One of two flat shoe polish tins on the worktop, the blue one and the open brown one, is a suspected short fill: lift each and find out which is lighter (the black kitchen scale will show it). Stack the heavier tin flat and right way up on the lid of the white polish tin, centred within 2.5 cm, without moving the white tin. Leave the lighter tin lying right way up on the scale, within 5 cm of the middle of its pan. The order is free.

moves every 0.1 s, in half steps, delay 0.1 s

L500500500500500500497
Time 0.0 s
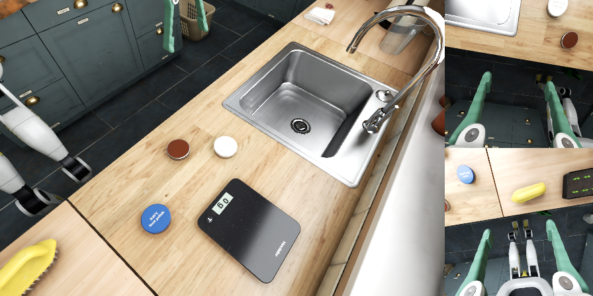C558 R399586277500600500438500422124e329480257 L481593399500600500438500422124e435497454

L502502496497500496500
L505508487493502492494e493504517
L508514477488504484504e491514529
L508516468483506477497
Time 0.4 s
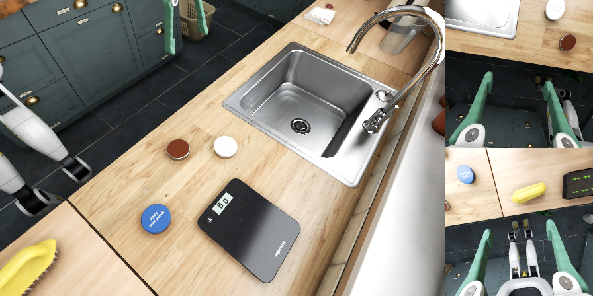C558 R399586277500600500438500422124e329479257 L481594397504600497437500422118e434498455

L509520462479508475500
L511522458476508473497
L512522456476506473500
L513522455476506473497
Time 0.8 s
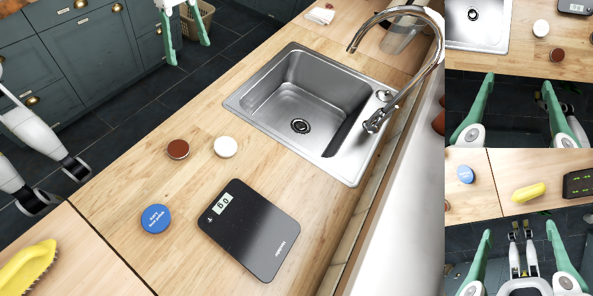C558 R399586277500600500438500422124e329479257 L483599389521596481433500426112e433507466

L514520453476508473500
L511522454474508472497
L510522451474506472500
L509522448473506474497
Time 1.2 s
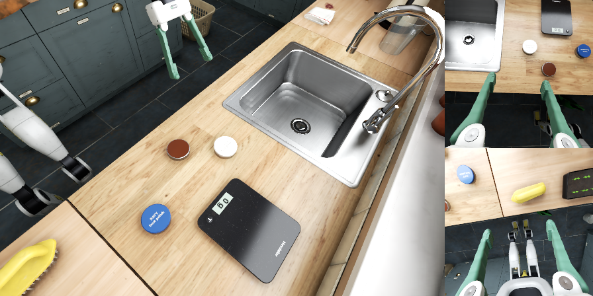C558 R399586277500600500438500422124e329479257 L486603379538585463430500429106e433523476

L509520446475506475500
L506520442475506475500e493662517
L504520437475506475497e487656507
L504524432474504477500e481640501
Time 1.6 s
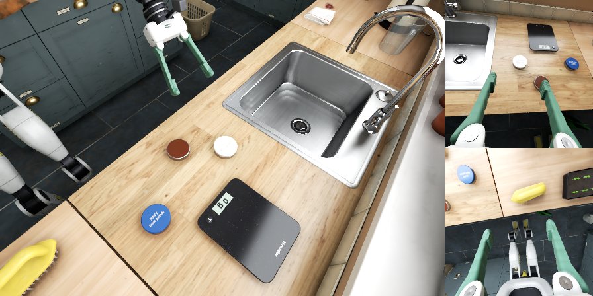C558 R399586277500600500438500422124e329479257 L487608367549568446426500432101e433551481

L503522422474502477497e481636485
L497522408474500477500e485636465
L493522399477498479497e493624449
L489520397483496484500e506606433
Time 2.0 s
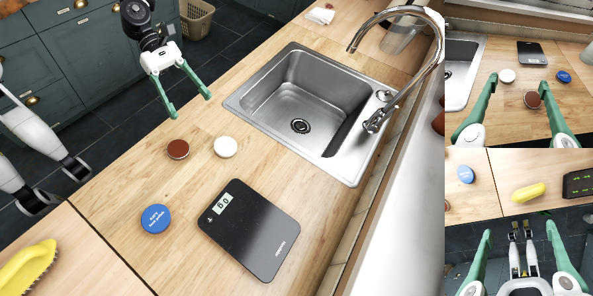C558 R399586277500600500438500422124e329479257 L487613350558549435426500433095e430580478

L487518398491494491500e516596415
L480516397497492496500e516600393
L476514396502488501500e514598372
L472512399505486507500e516584355
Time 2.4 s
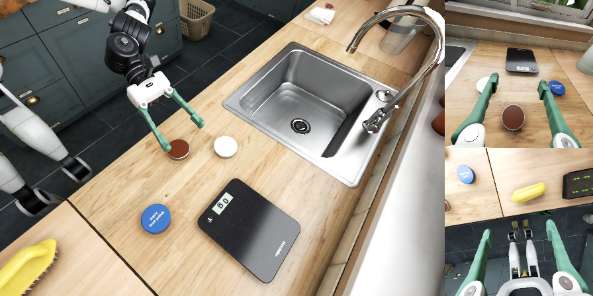C558 R399586277500600500438500422124e329479257 L484617328564542436429500429094e432602459

L471508405509486509503e520558348
L477508424509488509503e506550356
L483506443507490508503e478558366
L484508453506492510495e452566365
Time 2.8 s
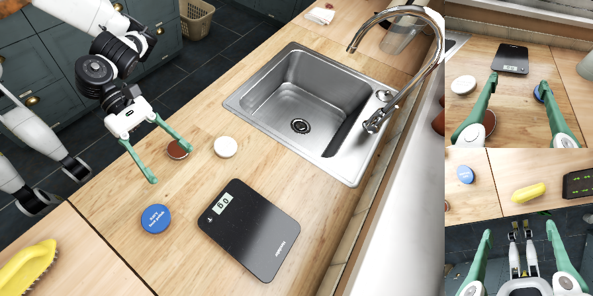C558 R399586276500600500438500422124e329479257 L478618310567550445436500423097e435616429

L483508455508492511500e436562369
L480514448510488512500e432548373
L476520439512486516500e442528379
L475522437513484518500
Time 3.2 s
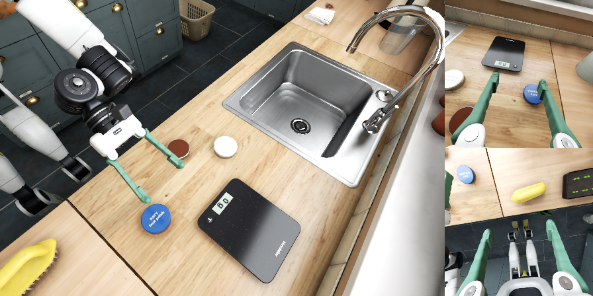C558 R399586277500600500438500422124e329479257 L474621299566558452442500419092e423628402

L475526446514484521500
L475534457515486524500
L478532473512490520500
L485524485509492514500
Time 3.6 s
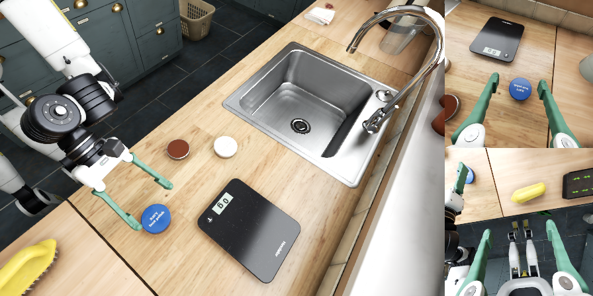C558 R399586277500600500438500422124e329480257 L469627288559573465450499413092e414628379

L493512496505496507500
L498504499
hold
hold
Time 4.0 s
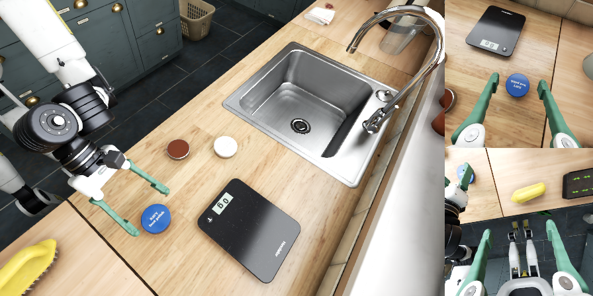C558 R399586277500600500438500422124e329480257 L467629287557576469452500412092e411628373

L500518496
L500536491
L500550491
L501554494
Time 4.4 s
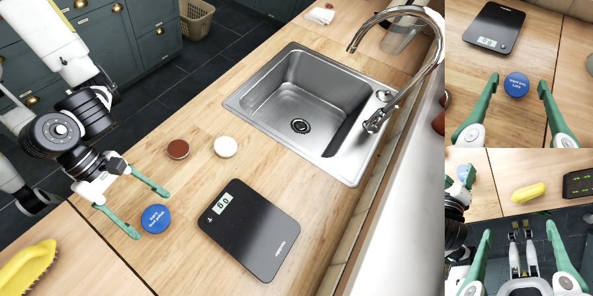C558 R399586277500600500438500422124e329480257 L467634286557576470453500412092e413627376

L500546496
L499530497499500502500
L498514499
hold
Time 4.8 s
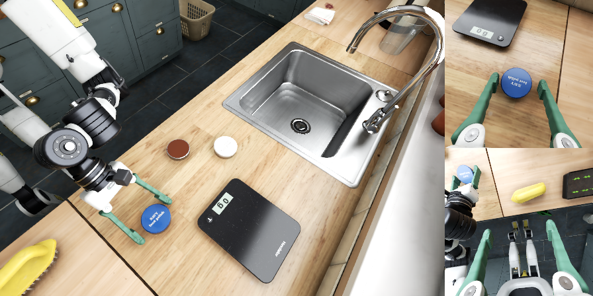C558 R399586277500600500438500422124e329480257 L467642285557576470453500412092e418626382

hold
L502500501
hold
hold
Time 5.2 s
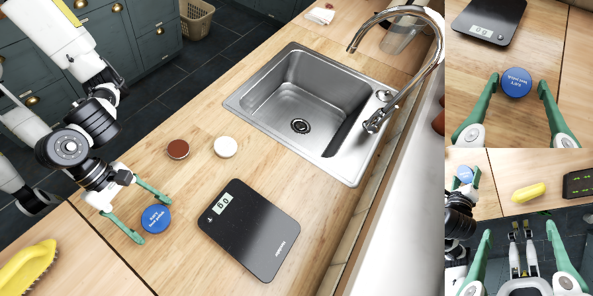C558 R399586277500600500438500422124e329480257 L467643285557577469453500412092e418627382

L500500500500500500472
hold
hold
hold
hold
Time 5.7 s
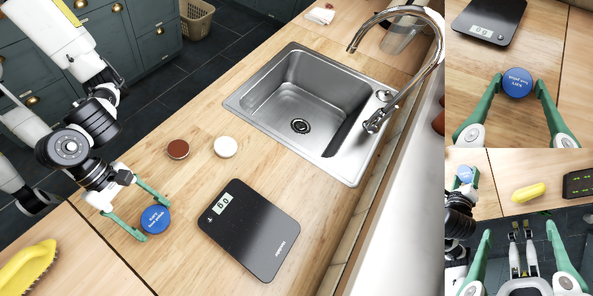C558 R399586277500600500438500422124e329480257 L467643285557577469453500412072e418627382

hold
L500490500
L500470500500500500494
L508446498
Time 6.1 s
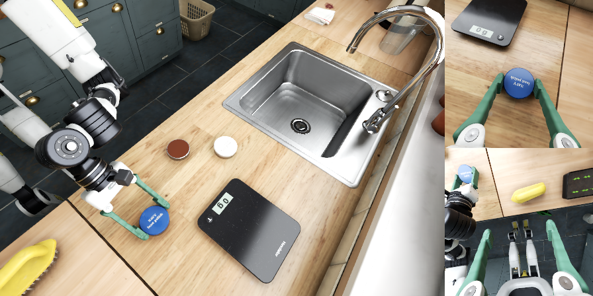C558 R399586277500600500438500422124e329480257 L468642285557577470453500412069e418627382

L522428496
L547432493
L574456492
L595478492
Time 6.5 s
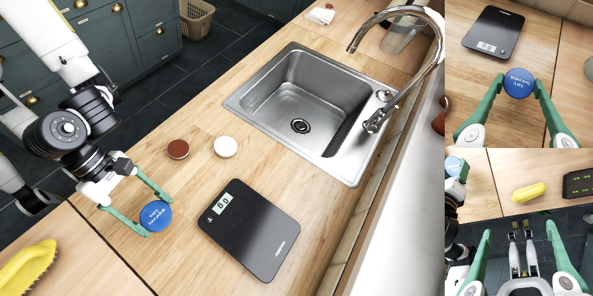C558 R399586277500600500438500422124e329480257 L473629285556577469452500412069e415625373

L605490490
L605496490e571442506
L605498490
L605498490
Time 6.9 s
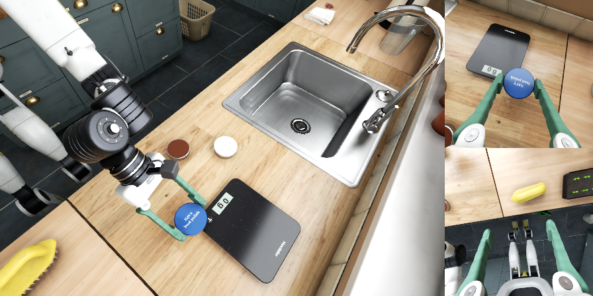C558 R399586277500600500438500422124e329480257 L494626282557577470453500412069e428614371

L603500489
L603500489
L605498490
L602498491
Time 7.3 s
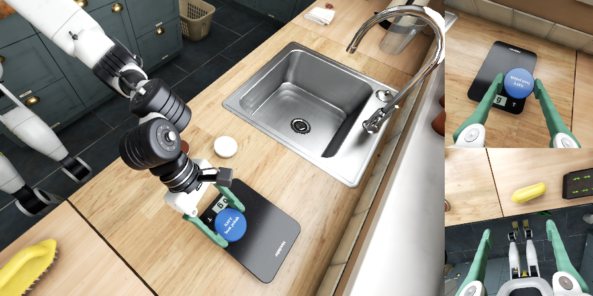C558 R399586277500600500438500422124e329480257 L516626279556577470453500412069e440599371

L593502491
L575510495
L551516498e501468478
L527518501
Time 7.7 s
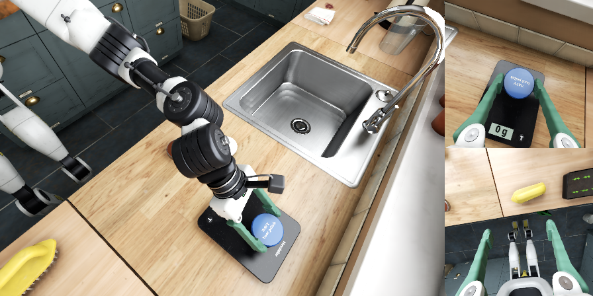C558 R399586277500600500438500422124e329480257 L535627277556577470453500412069e446583366

L511510501
hold
hold
hold
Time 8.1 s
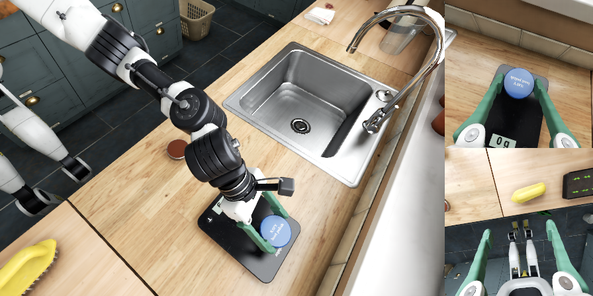C558 R399586277500600500438500422124e329480257 L539629277557576469453500412069e445581364

L505512507
L510524512
L508534511
L504534505
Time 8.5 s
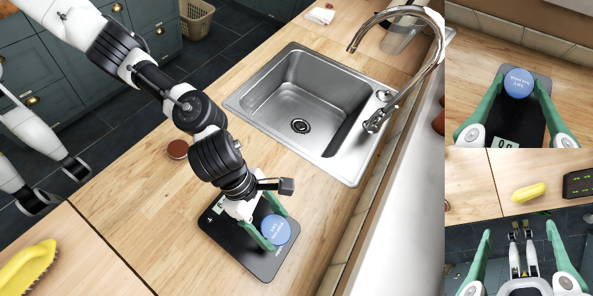C558 R399586277500600500438500422124e329480257 L540633279557577470453500412069e445582365

L502530501
L500520500500500500518
hold
L498502499
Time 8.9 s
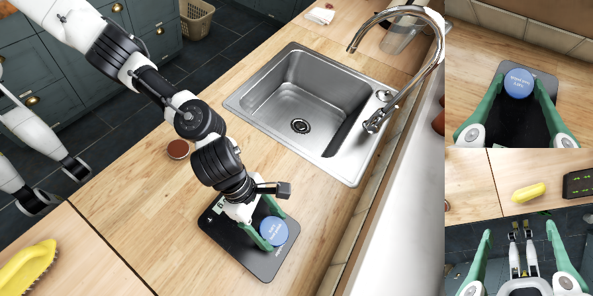C558 R399586277500600500438500422124e329480257 L540638279557577470453500412069e444583364

hold
hold
hold
hold
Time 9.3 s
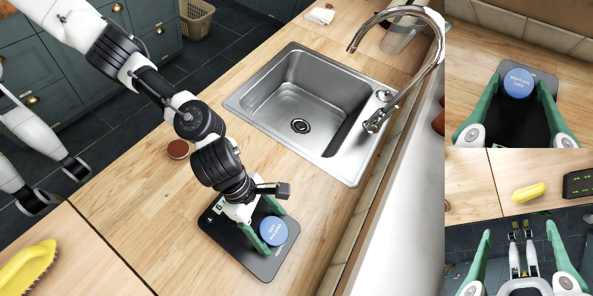C558 R399586277500600500438500422124e329480257 L540638279557577470453500412087e444583364

hold
L499478502
L495456504
L481440519e514512533
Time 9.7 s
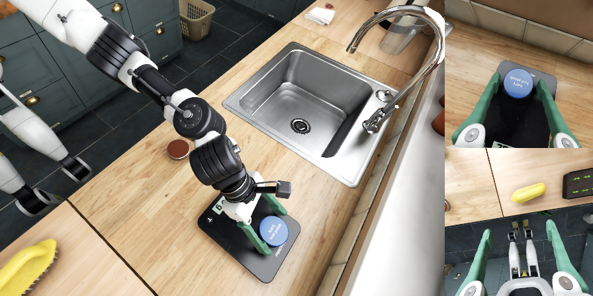C558 R399586277500600500438500422124e329480257 L540635279557577469453500412087e445583365

L461440536501500503505e511530547
L441460555502500505500e501552553
L428482568503500506503e485570544
L422498574505500507500e467580528
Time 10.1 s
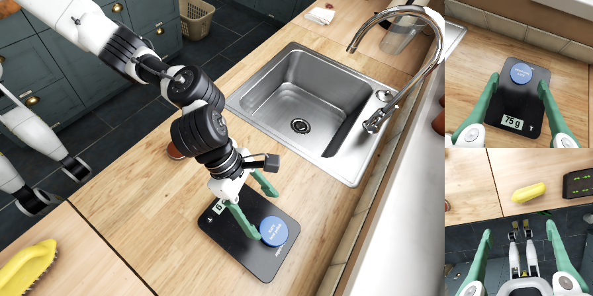C558 R399586277500600500438500422124e329479257 L530625288555578470453500412092e446590374

L428500568505500507500e455572503
L456504544e473534495
L483504518e501496498
Le519476503
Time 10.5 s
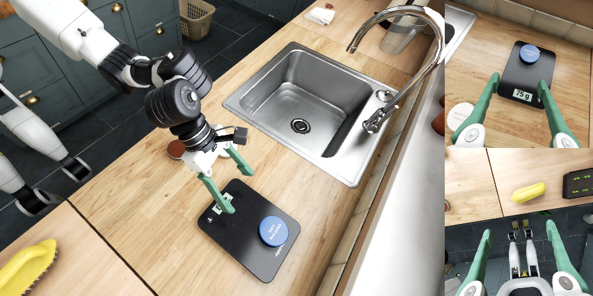C558 R399586277500600500438500422124e329480257 L518624299553579471452500412090e439604378

L501504498e520472504
Le521472507
L500500500e521472511
Le523472512
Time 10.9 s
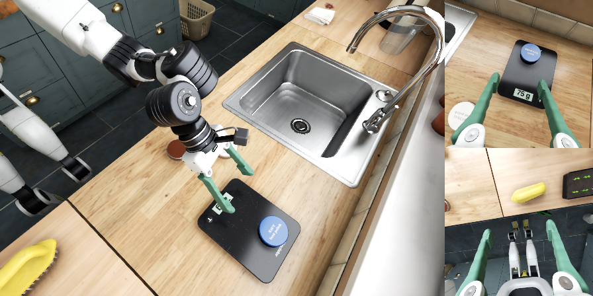C558 R399586277500600500438500422124e329479257 L518625299553580472453500412090e444599380

Le522472514
Le521470516
Le523468517
Le521468516
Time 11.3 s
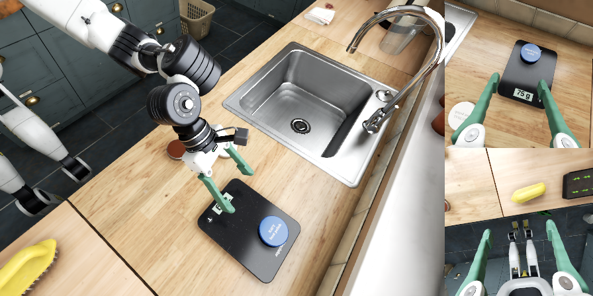C558 R399586277500600500438500422124e329479257 L518625299553580472453501412090e448594383

Le519470515
Le520466518
Le518468517
Le517466516
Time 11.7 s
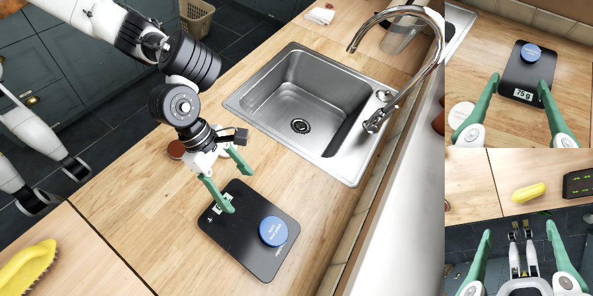C558 R399586277500600500438500422124e329480257 L518625299553580472453501412090e452587386

Le516466513
Le516466513
Le516466513
Le514464512
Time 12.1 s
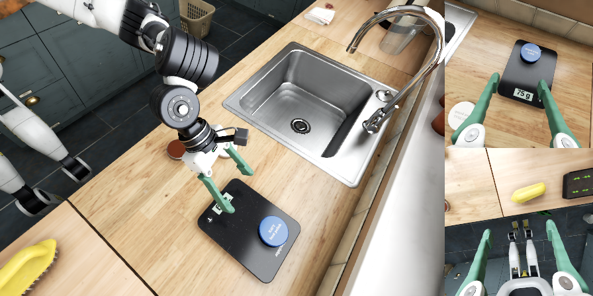C558 R399586277500600500438500422124e329480257 L518625299553580472453501412090e456580389

Le512464511
Le510462510
Le510464507
Le510464507
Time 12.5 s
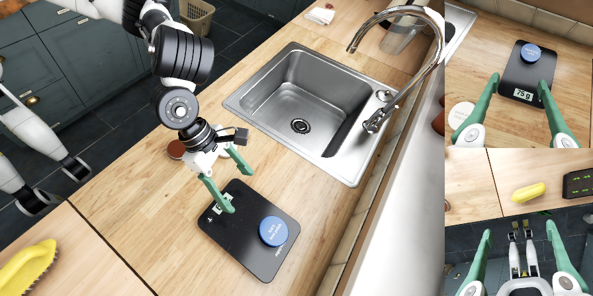C558 R399586277500600500438500422124e329479257 L518625299553580472453500412090e459572391

Le509462505
Le508460506
Le506464506
Le505464503
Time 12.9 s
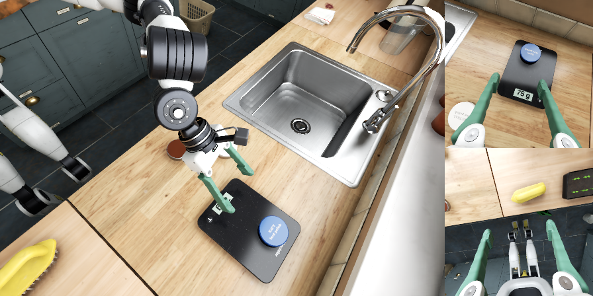C558 R399586277500600500438500422124e329479257 L518625299553580472452500412090e460564392

L491500509499500502505e506460510
L461500538502500505500e509470539
L432500564503500506500e509488564
L419500575503500506500e507492567
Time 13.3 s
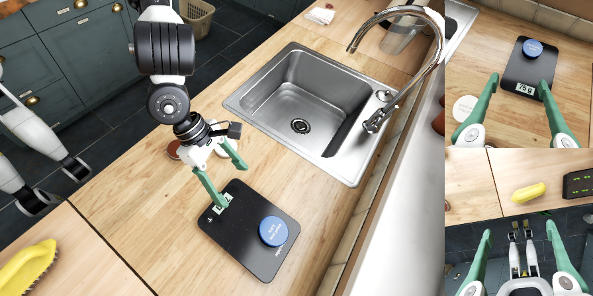C558 R399586276500600500438500422124e329480257 L513625304551581472453500412095e462557396

L420500573503500506497e506472562
L420502573505500507500e504452556
L420500573504500509500e500440552
L420500573504500509500e495436547
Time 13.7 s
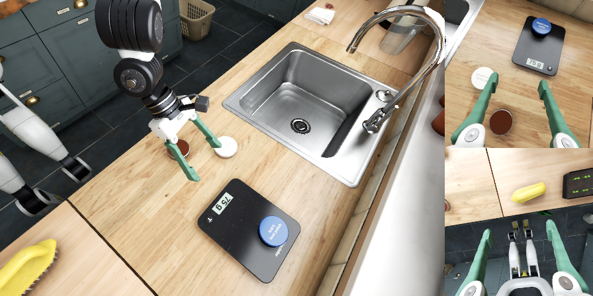C558 R399586277500600500438500422124e329480257 L496625320548583474453500412093e463552410

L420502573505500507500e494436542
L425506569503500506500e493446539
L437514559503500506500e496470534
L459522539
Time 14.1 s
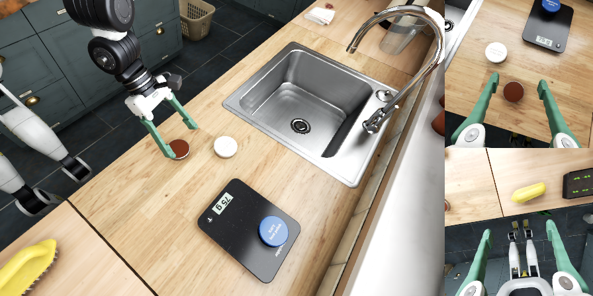C558 R399586277500600500438500422124e329479257 L480626336545586475453500412092e462539420

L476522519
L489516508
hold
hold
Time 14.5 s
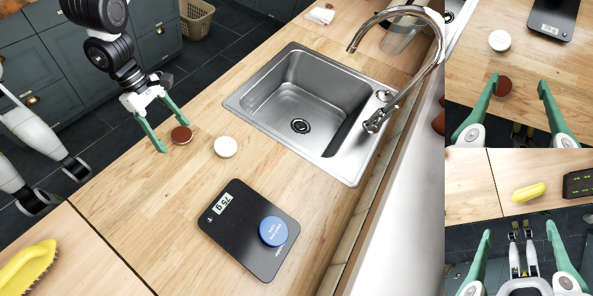C558 R399586277500600500438500422124e329480257 L475629340544587476453500412092e462540423

hold
hold
L505504521
L508508540
L508510549
